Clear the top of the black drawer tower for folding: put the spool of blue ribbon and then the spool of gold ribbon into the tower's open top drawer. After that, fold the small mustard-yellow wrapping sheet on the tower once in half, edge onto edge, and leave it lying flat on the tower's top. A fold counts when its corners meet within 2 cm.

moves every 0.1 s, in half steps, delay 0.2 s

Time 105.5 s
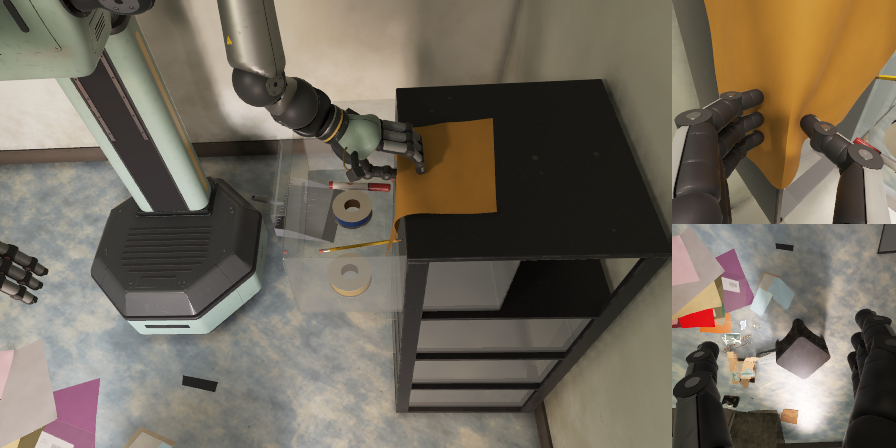C554 R360656338500600500600500498126t500425645i523574647m500574647r477574647e303570385 L518672399575566499434575501035t500525644i523472646m500473646r477473646e461555427

L503506503498500474500t500486495i500509498r500509498e519562455
L507504503498500474500i500509498m500509498r500509498
L507504503499500476500t500491498i500506499m500506499r500506499
L509502502500500480500t500493498
L511500502500500482500t500493498i500505499m500505499r500505499
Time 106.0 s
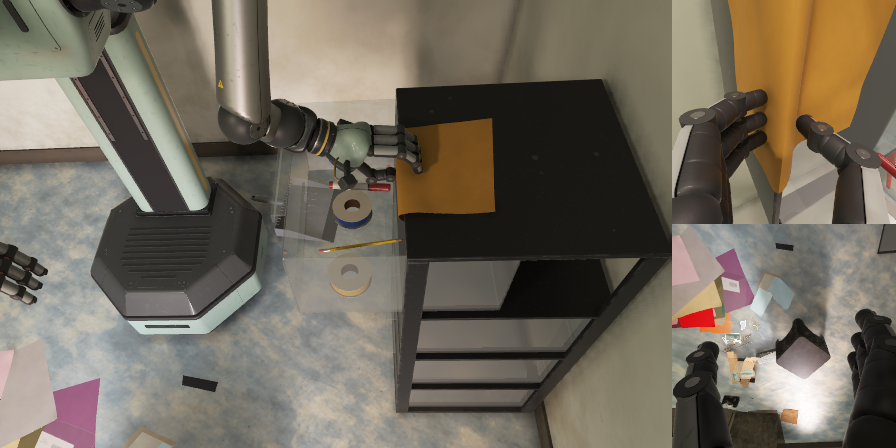C554 R360656338500600500600500498126t500425645i523574647m500574647r477574647e303570385 L518673399588547499453588501027t500521643i523476646m500476646r477476646e465569416

L509498504498500482500t500491498i500505499m500506499r500506499
L509498502499500484500t500490497i500505499e473540451
L505500503500500490500t500489497i500505499m500505499r500505499e478524466
Lt500488496i500505499m500505499r500505499
L503498503t500488496i500506499m500506499r500506499
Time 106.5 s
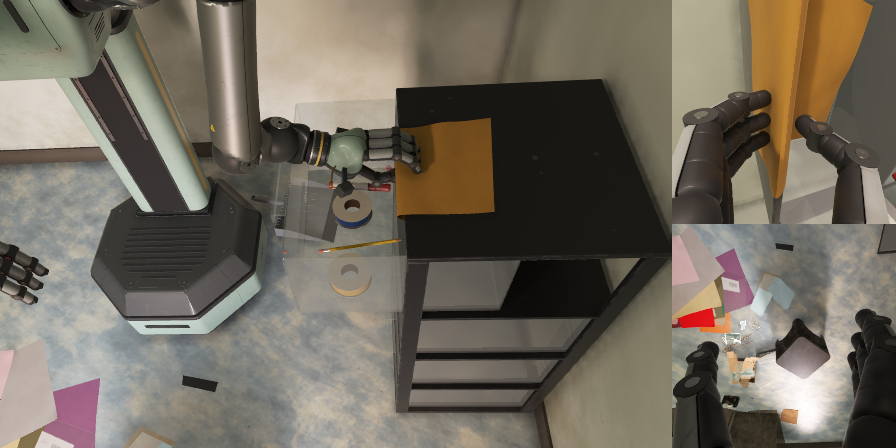C554 R361656338500600500600500498126t500425645i523574647m500574647r477574647e303570385 L520673399595531498469595500022t500520643i523480645m500480645r477480645e460579401

Lt500487496m500507499r500507499
Li500507499
Lt500485494i500507498m500508498r500508498
Lt500484494i500508498
Lm500509498r500509498
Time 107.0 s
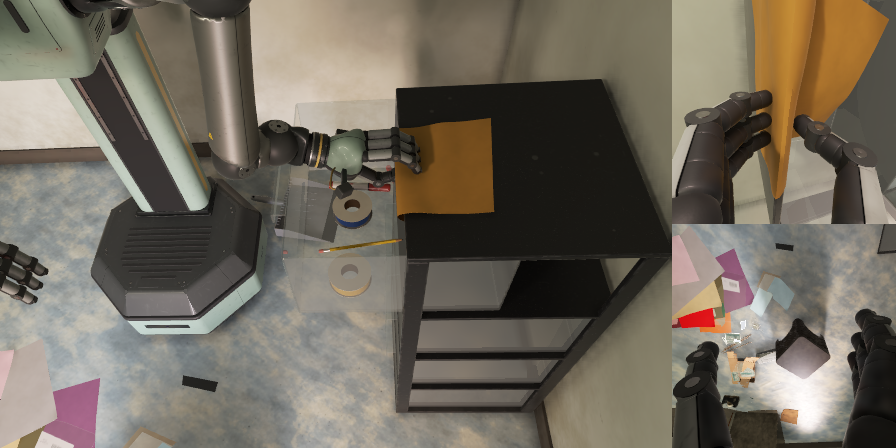C554 R361656338500600500600500498126t500425645i523574647m500574647r477574647e303570385 L519673399596529498471596501020t500518643i523481646m500481645r477481646e458581399

Lt500483494i500509498
Lt500483493m500510498r500510498
Lt500482492i500510497m500511497r500511497
Lt500481492i500511497
hold
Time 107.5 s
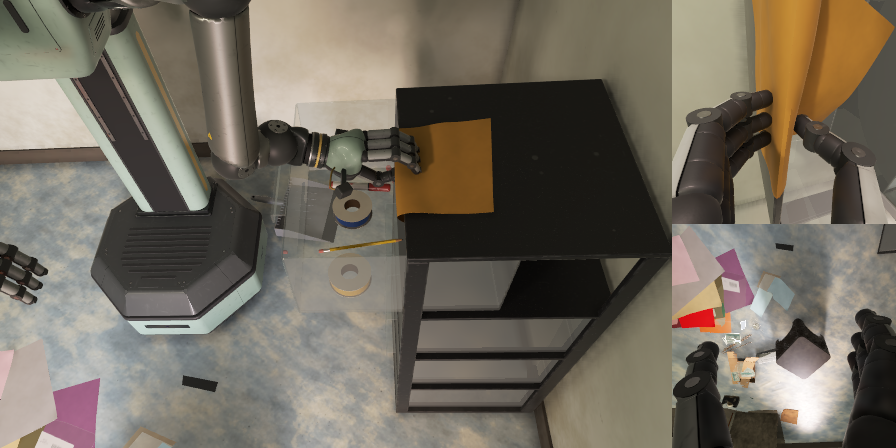C554 R360656338500600500600500498126t500425645i523574647m500574647r477574647e303570385 L519673399596529498471596501018t500517643i523481646m500481646r477481646e458581399

hold
Lm500511497
hold
hold
Lt500483493
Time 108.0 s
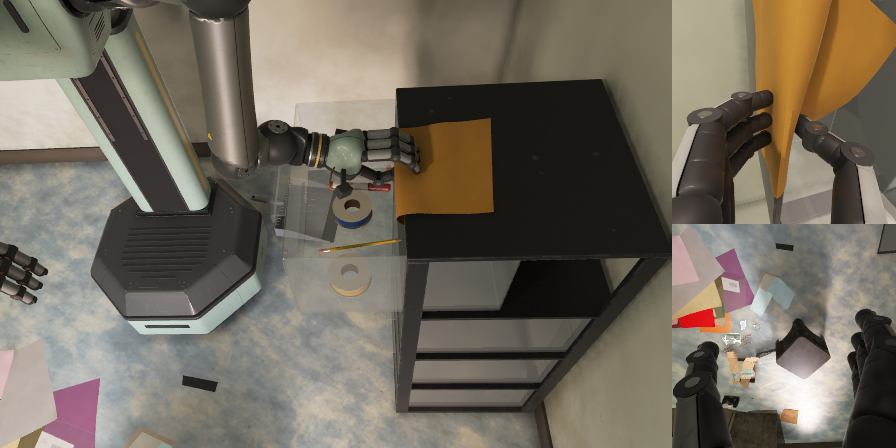C554 R360656338500600500600500498126t500425645i523574647m500574647r477574647e303570385 L519673399596529498471596501017t500516643i523482646m500481646r477481646e458581399

Li500510497
hold
Lt500484493
hold
Lm500510497
hold
L498500502i500509497r500510497
L489500504
L478500505
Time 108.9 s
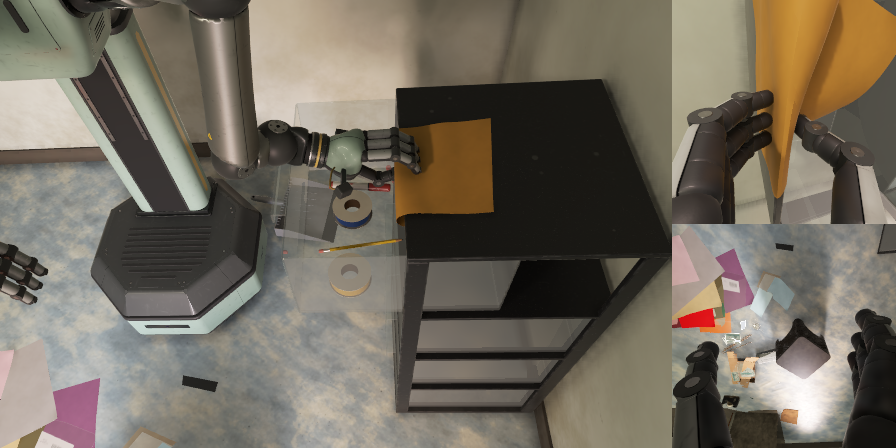C554 R360656338500600500600500498126t500425645i523574647m500574647r477574647e303570385 L519673399596529498471596501016t500515643i523482646m500481646r477482646e458581399

L472500504t500487494e477500480
L470500504t500488495m500509498e470498476
L470498502t500489496e471500478
R497498503 L472498504t500485493i500511497m500511497r500511497e478498482
L480500504t500487494i500511497m500511497r500511497e485496489
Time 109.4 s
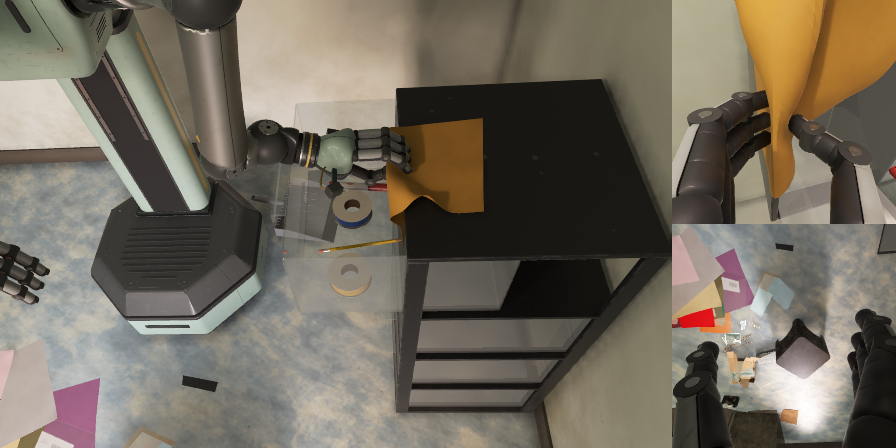C554 R361656338500600500600500498126t500425645i523574647m500574647r477574647e303570385 L515672399596528498472596501012t500512642i523482646m500482646r477482646e454581395

L486500503501500504500t500490495i500510497m500511497r500510497
R500498502 L488496503t500490495i500510497r500510497
L490494502499498504500r500510497
L490496502t500489495m500511497r500510497
L493496504i500509497
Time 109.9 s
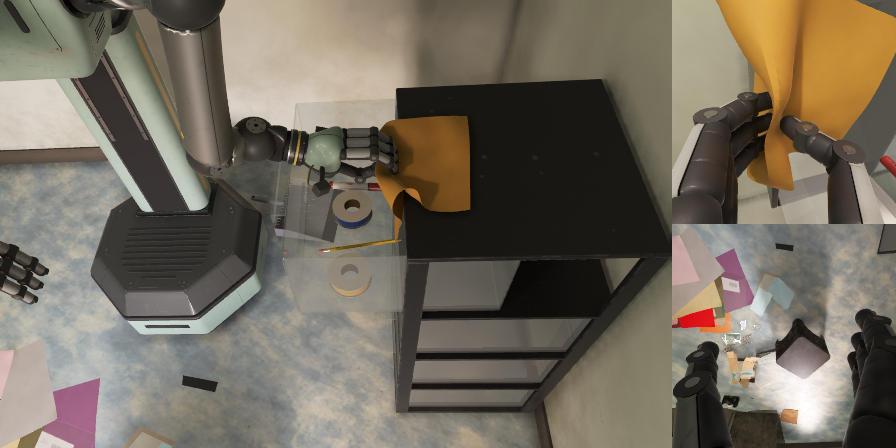C554 R361656338500600500600500498126t500425645i523574647m500574647r477574647e303570385 L510671399595530498470595501001t500505640i523488645m500486645r477488645e450580393

L495498503500500502500
Lt500488494i500509497m500512496r500508497
Lr500508497
hold
Lm500513496
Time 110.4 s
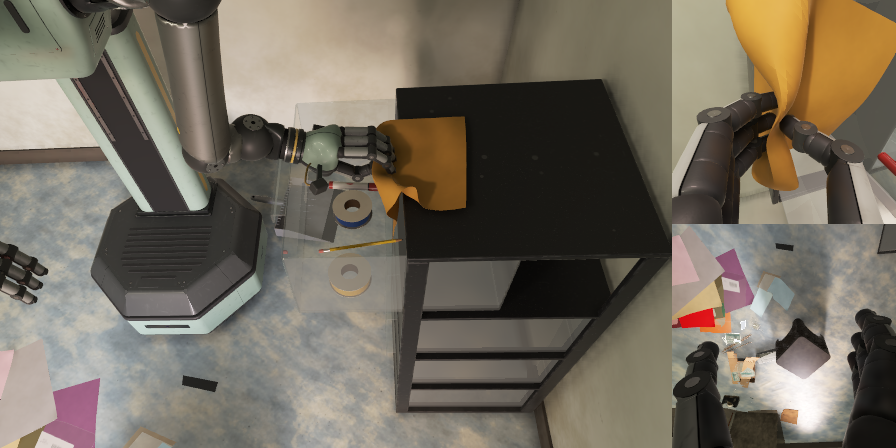C554 R361656338500600500600500498126t500425645i523574647m500574647r477574647e303570385 L509670399595531498469595501001t500504641i523490645m500486646r477491645e450578393

hold
Lr500508497
Li500508497
Lt500487493
Lr500509497
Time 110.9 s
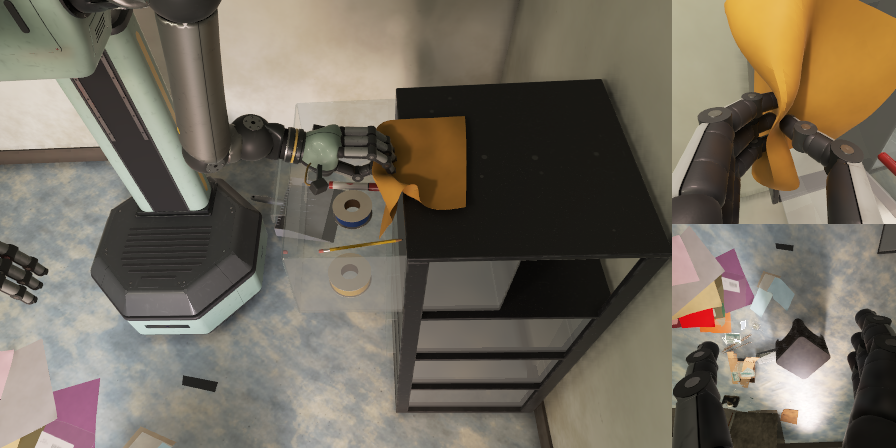C554 R361656338500600500600500498126t500425645i523574647m500574647r477574647e303570385 L509670399595531498469595501001t500505641i523490645m500486646r477491645e450578393

hold
Li500509497
hold
hold
Lm500514495
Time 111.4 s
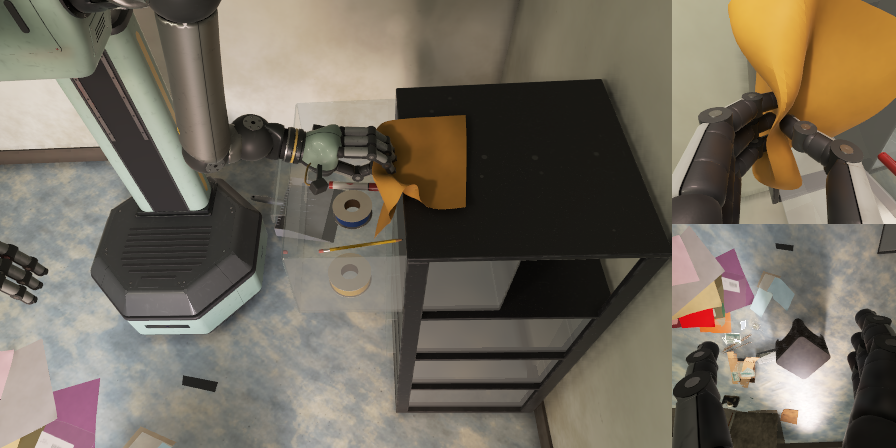C554 R361656338500600500600500498126t500425645i523574647m500574647r477574647e303570385 L509670399595531498469595501001t500505641i523491645m500486646r477491645e450578393

hold
hold
hold
hold
hold
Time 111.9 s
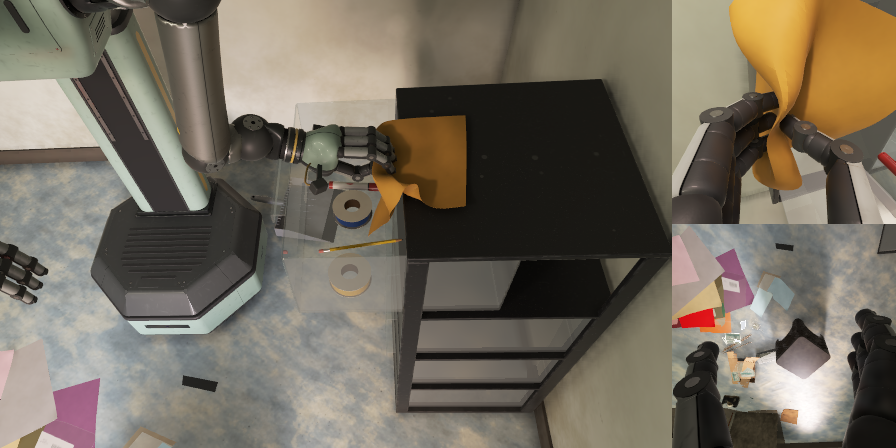C554 R361656338500600500600500498126t500425645i523574647m500574647r477574647e303570385 L509670399595531498469595501001t500505641i523491645m500486646r477491645e450578393

L496480501500500508500
L496456501499500516500t500490495i500507497m500512496r500507497
L497442503500500518500t500492497i500504499m500510497r500505499
L497438503501500514500t500494498m500509497r500503499
L497438503502500510500t500495498i500502499m500508497
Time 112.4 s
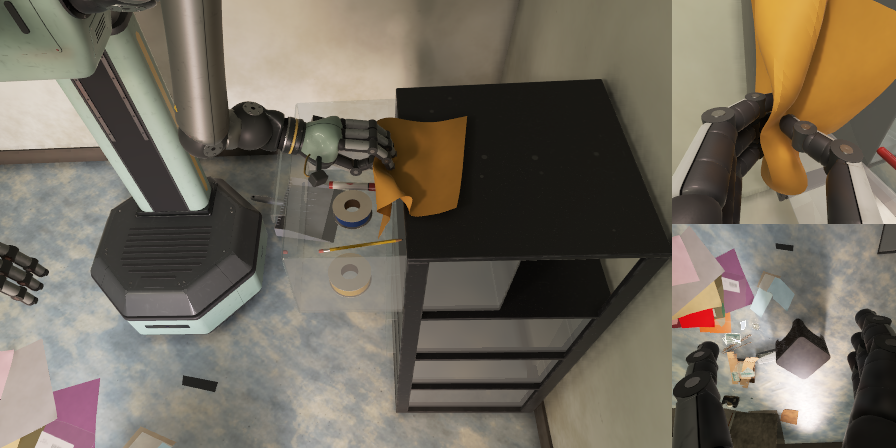C554 R361656338500600500600500498126t500425645i523574647m500574647r477574647e303570385 L509665399593538498462593500000t500505641i523493644m500487647r477493645e452569401

L498436500501500506500t500496498i500501499
R498500500 L504428499t500496499i500501500
L510418500500500498500t500497499m500508498r500502500
L516414501
L520416500499498496500
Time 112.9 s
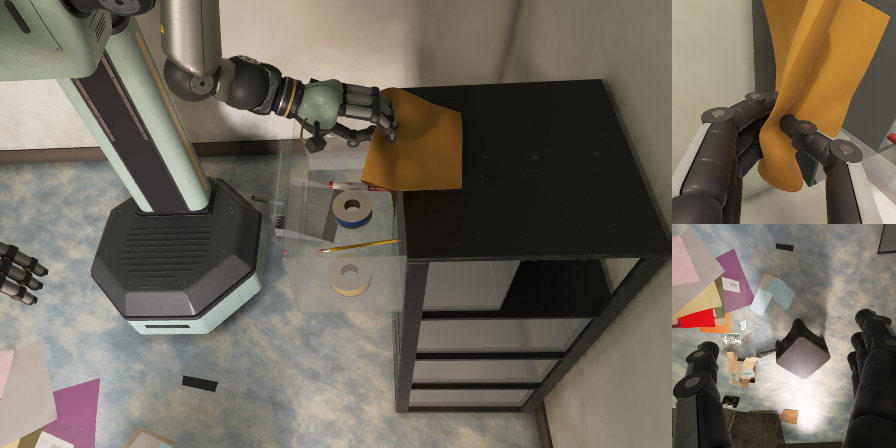C554 R361656338500600500600500498126t500425645i523574647m500574647r477574647e303570385 L510647399590544498456590501000t500505642i523493645m500487647r477493645e454549424

L527426500499498494500e501478559
L531444500501500494500e510492547
L543462499501500494500e513500530
L555474498500500492500
L567482500499500488500
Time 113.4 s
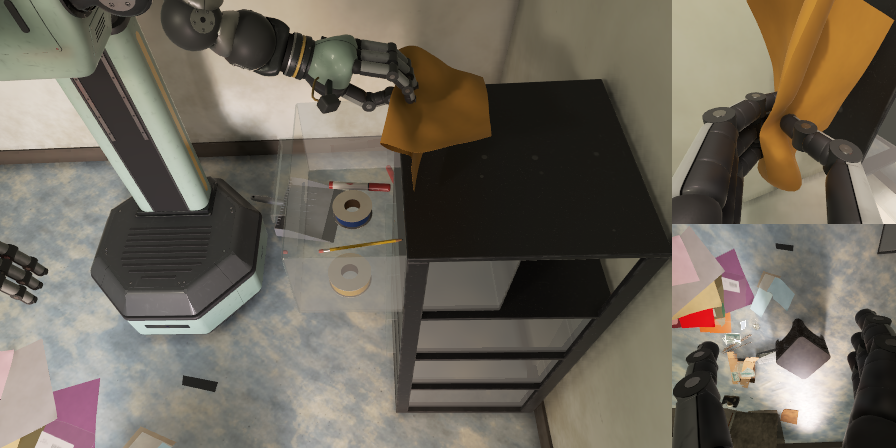C554 R361656338500600500600500498126t500425645i523574647m500574647r477574647e303570385 L517628399591541499459591501000t500505642i523493645m500488648r477493646e452541443

L576488500499500486500e539528512
L577492498497500488500e551540518
L576496500497500488500e543536509
L572498501499502486500e532530495
L567500500501502485500
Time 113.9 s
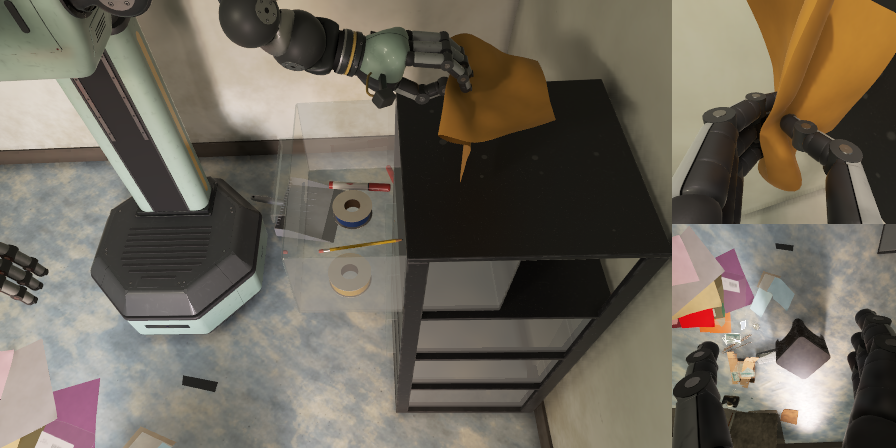C554 R361656338500600500600500498126t500425645i523574647m500574647r477574647e303570385 L537625398595532499468595500000t500505642i523493645m500488648r477493646e460546447

L567502498499500486500
L565502498499500486500
L567504500499502486500
L566504502499502486500e512526471
L566504502499500486500
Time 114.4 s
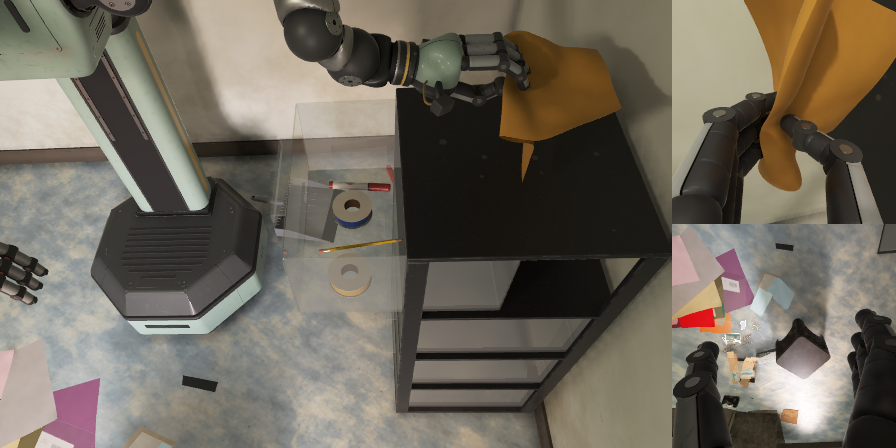C554 R361656338500600500600500498126t500425645i523574647m500574647r477574647e303570385 L557625398598519499481598501000t500505642i523493645m500488648r477493646e467554445

L559504499499500486500
L537502500
L511500502499502496500
hold
hold
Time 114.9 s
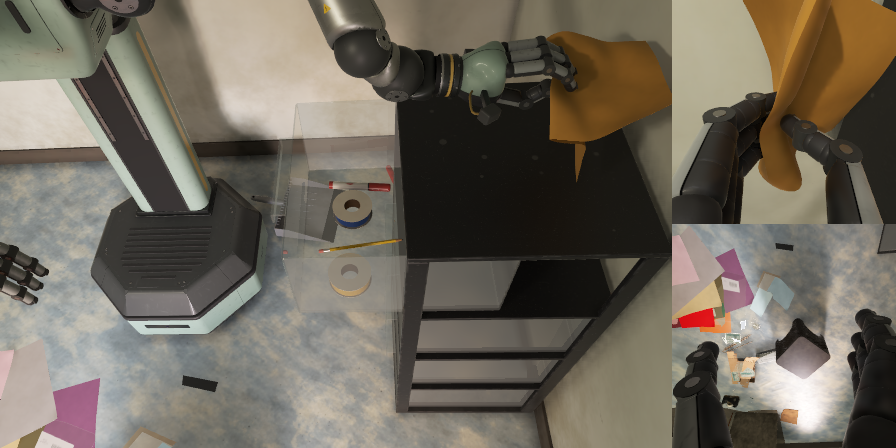C554 R361656338500600500600500498126t500425645i523574647m500574647r477574647e302570385 L572627398600509499491600500000t500505642i523493645m500488648r477493646e471561439

hold
hold
L498500500
L498500500
hold
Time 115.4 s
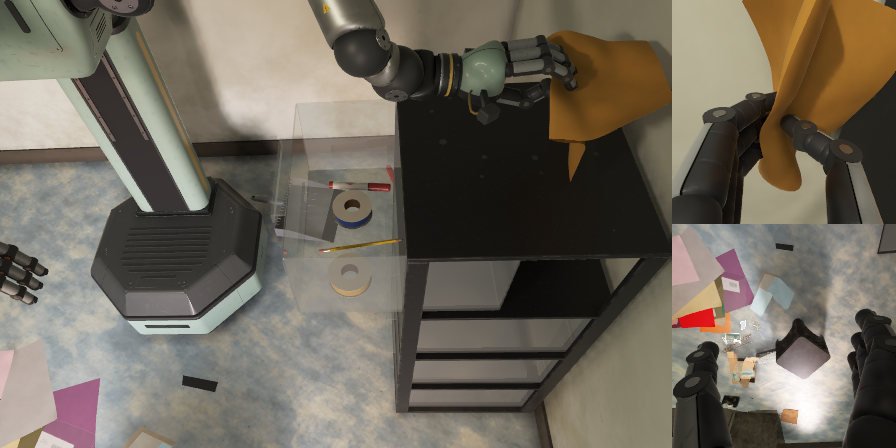C554 R361656338500600500600500498126t500425645i523574647m500574647r477574647e303570385 L571627398600509498491600500000t500505642i523493645m500488648r477493646e471561439

hold
hold
hold
hold
L493514504e502508483
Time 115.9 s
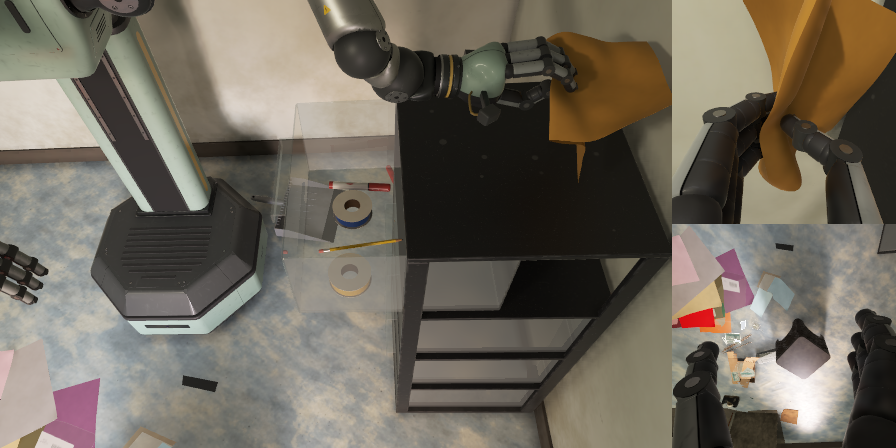C554 R361656338500600500600500498126t500425645i523574647m500574647r477574647e303570385 L571627397600509498491600500000t500505642i523493645m500488648r477493646e471561439

L484530503e501514469
L478538505e504520472
L477536505
L474532504
L472532504
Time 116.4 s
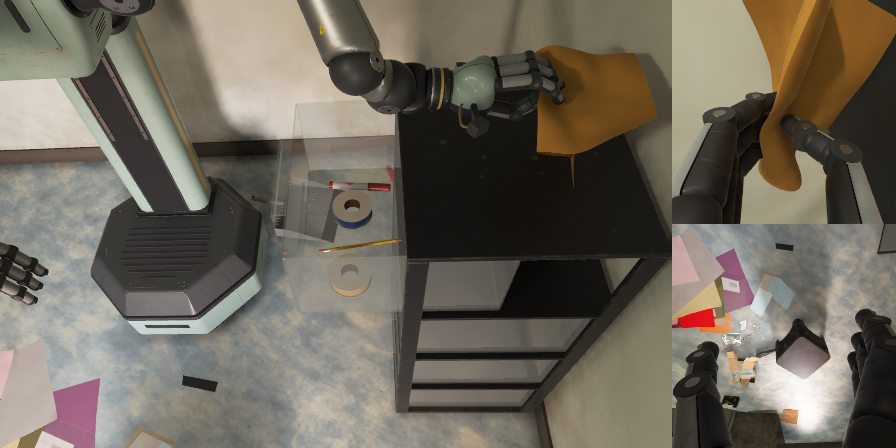C554 R361656338500600500600500498126t500425645i523574647m500574647r477574647e303570385 L568634398600509498491600500000t500505642i523493645m500488648r477493646e471563435

L468530503498500502500
L462530504499500506500
L456528503500500510500
L452526504501500514500
L452524504502500518500
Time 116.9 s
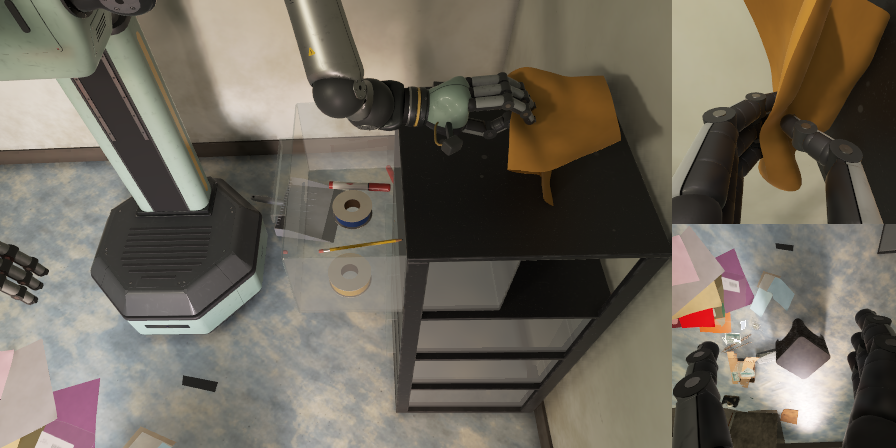C554 R361656338500600500600500498126t500425645i523574647m500574647r477574647e303570385 L560643398599512498488599500000t500505642i523493645m500488648r477493646e474568434

L452522504500500520500
L456522503500498520500
L460524503500498520500
L464522504500500518500
L464522504500500518500
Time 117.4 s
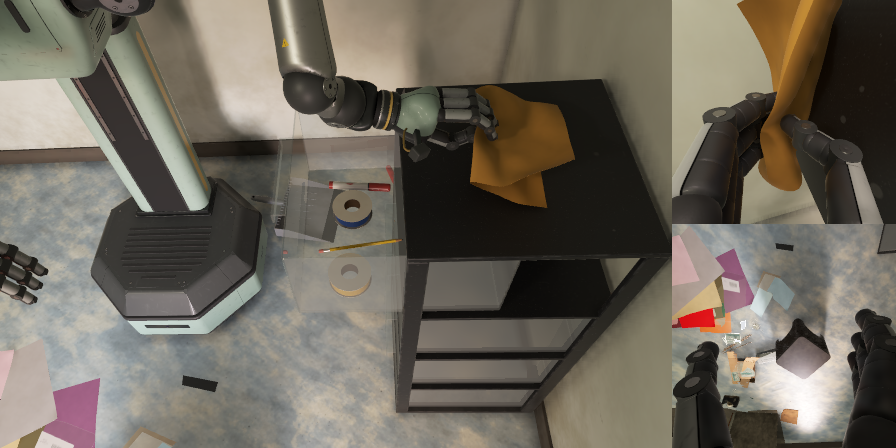C554 R361656338500600500600500498126t500425645i523574647m500574647r477574647e303570385 L547651398596529498471596500000t500505642i523493645m500488648r477493646e474566437

L466520503502500520500
L468520503502500520500t500496499
L470520504500500520500
L472520504500500520500
L484512501501500514500r500503499
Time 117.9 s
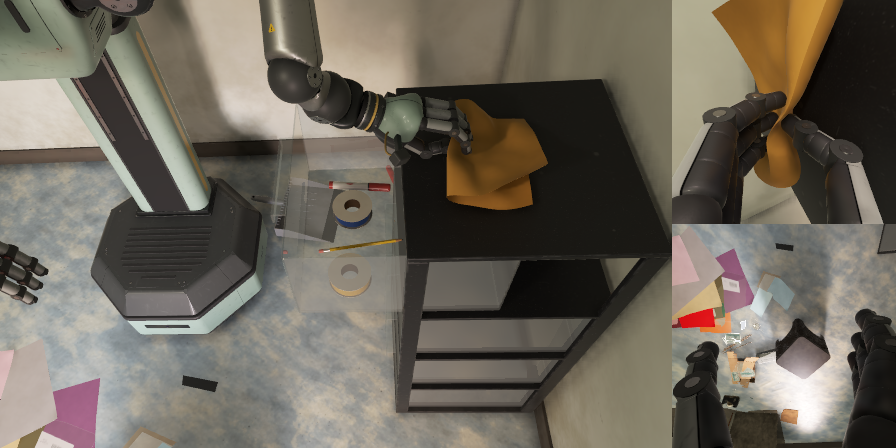C554 R361656338500600500600500498126t500425645i523574647m500574647r477574647e303570385 L539658398589546499454589501001t500506643i523493645m500488648r477493646e473563441

hold
L498498502
hold
Lm500508497
hold
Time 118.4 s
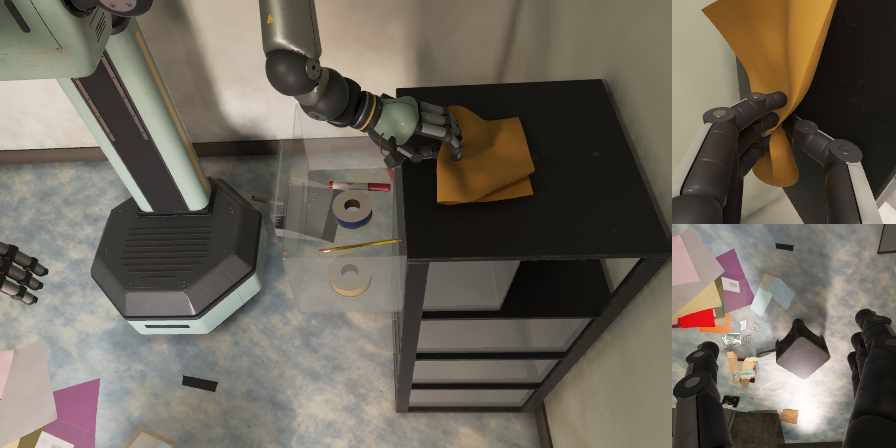C554 R361656338500600500600500498126t500425645i523574647m500574647r477574647e303570385 L536661398585553499447585502001t500506643i523493645m500488648r477492646e473562444

hold
L499496504
Li500502500
hold
Lt500495498
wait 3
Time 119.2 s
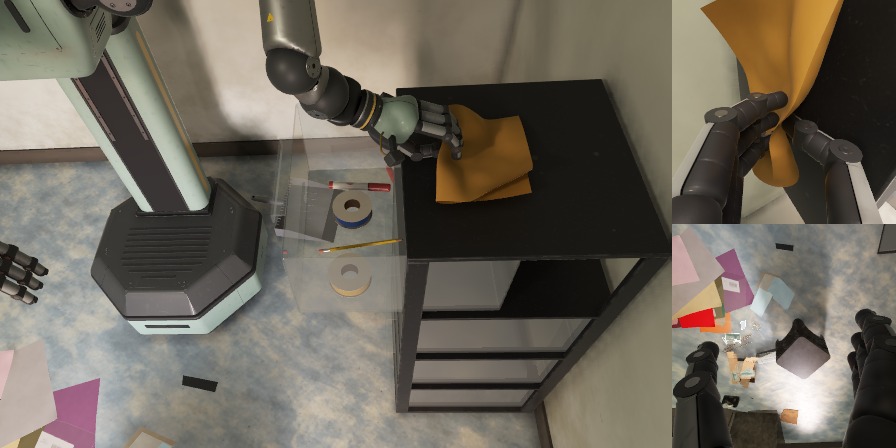C554 R361656338500600500600500498126t500425645i523574647m500574647r477574647e303570385 L536660399585553499447585502001t500506643i523494646m500488648r477492646e473562444

L500498502500500510500t500496498i500500499m500507497
L502498502500500518500t500499500i500499500m500505498r500501500
L504496501501500522500t500507501i500493501m500500499r500495500
L502498502501500524500t500505501i500496501m500502499r500497500
L502498502501500524500t500509501i500493501m500498499r500494500
L502498502499500525500t500504501i500498501m500499500r500498501
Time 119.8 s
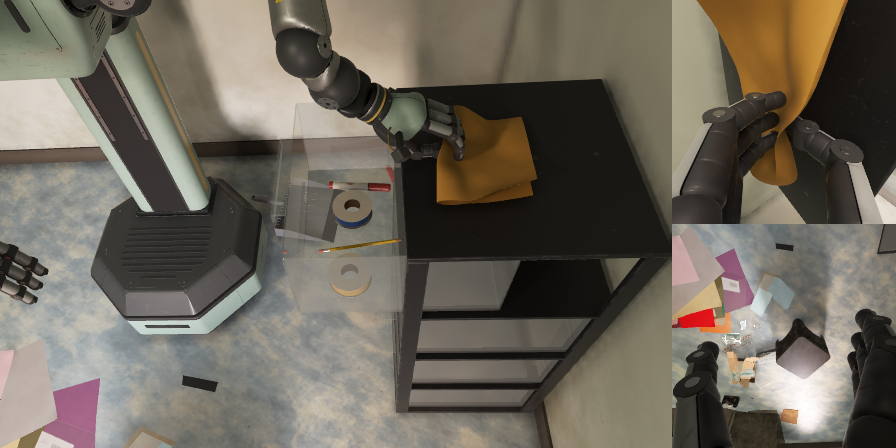C554 R361656338500600500600500498126t500425645i523574647m500574647r477574647e303570385 L537661399577564499436577502003t500509644i523491646m500488647r477491646e472560448

L503498503499500525500t500505500i500495500m500496500r500496500
L503496503502500526500t500502500i500498500m500498500r500498500
L500496502502498526500t500505500i500495500m500495500r500495500e500498500
L498498502502498526500t500502500i500499500m500499500r500498500e486484481
L497498503502500526500t500504500i500496500m500496500r500496500e477476468
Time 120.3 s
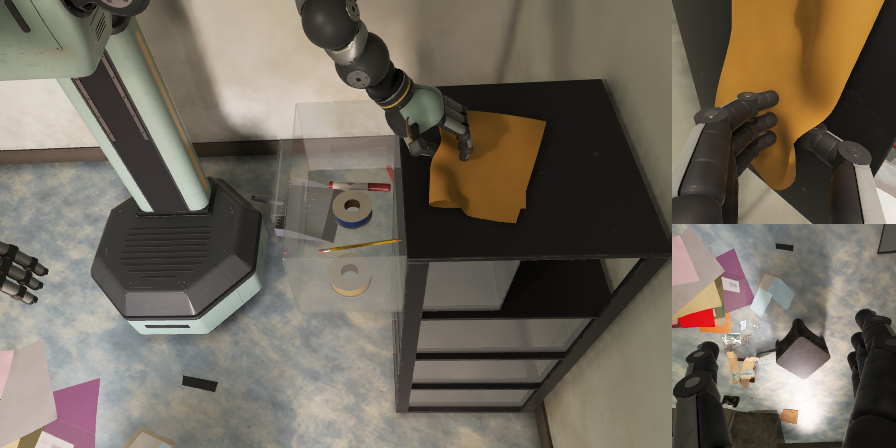C554 R361656338500600500600500498126t500425645i523574647m500574647r477574647e303570385 L537661399560580499420560502012t500516645i523486646m500486647r477486646e472559455

L495496503501500524500t500502500i500499500m500499500r500499500e479478468
L495496503501500522500t500505500i500495500m500495500r500495500e483484471
L495498503501500522500t500502500i500498500m500498500r500499500e488492472
L492498502500500520500t500504500i500495500m500495500r500496500e493496477
L490498502500500518500t500501500i500499500m500499500r500499500e496500482
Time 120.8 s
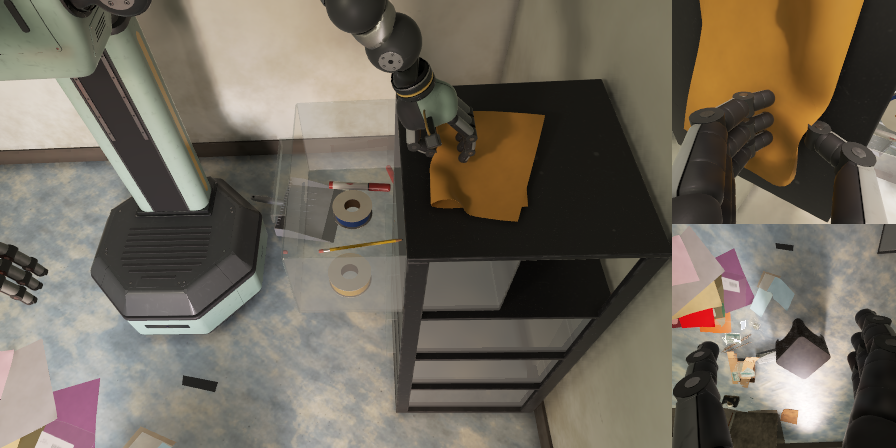C554 R361656338500600500600500498126t500425645i523574647m500574647r477574647e303570385 L536661399540592500408540502021t500520645i523482647m500481647r477481647e467553449

L491498504499500515500t500505500i500496500m500496500r500495500e499502486
L489496504501500512500t500502500i500499500m500499500r500498500e500502490
L488496503500500510500t500505500i500496500m500496500r500495500e500504492
L486498503500500508500t500501500i500499500m500499500r500499500e501504494
L486498503500500508500t500504500i500495500m500495500r500496500
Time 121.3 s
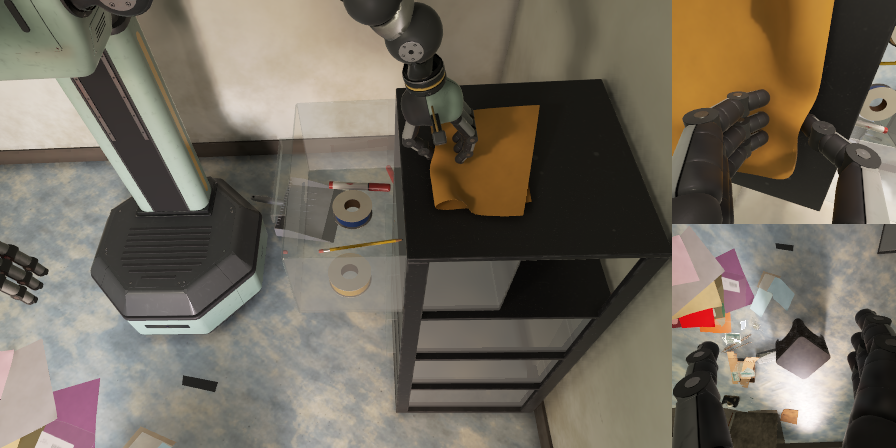C554 R361656338500600500600500498126t500425645i523574647m500574647r477574647e303570385 L534661399526597500403526503029t500524645i523478647m500478647r477477647e466552445

L486498501t500507500i500493500m500493500r500494500
L488500503t500510500i500490500m500490500r500490500
Lt500512500i500489500m500489500r500489500
Lt500512500i500488500m500488500r500488500
L498498502500500502500t500513500i500488500m500488500r500488500
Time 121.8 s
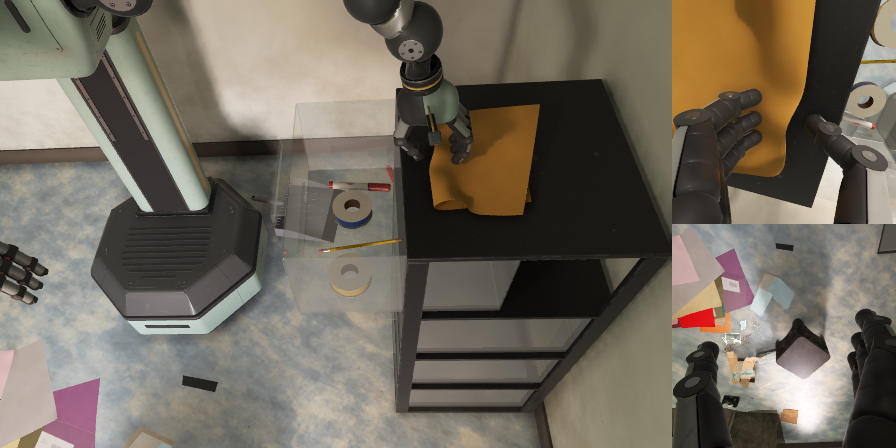C554 R361656338500600500600500498126t500425645i523574647m500574647r477574647e303570385 L531662399521598500402521503045t500532645i523469647m500469647r477469647e465552445

Lt500513500i500488500m500488500r500488500
hold
hold
hold
hold
